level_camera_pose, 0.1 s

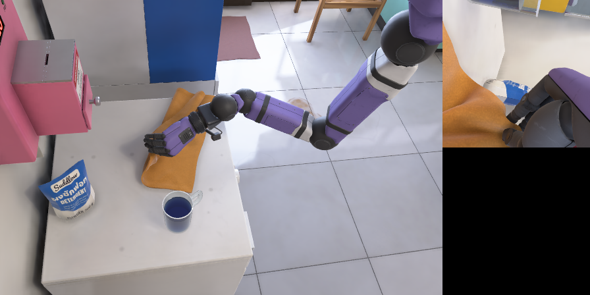R -114 899 625, -84 51 18, -28 -12 -95, 0, tips 15 39 121, 22 54 121, 3 50 124, -13 48 120, -27 49 106. Base. Camera 1009, 8 81 58, 100 -9 0
R471725406416551518472488405000t500500500i500500500m500500500r500500500l500500500 B500500500

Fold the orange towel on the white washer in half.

R474723406409537516479491403000t506538475i497475488m503485491r500501500l500500501
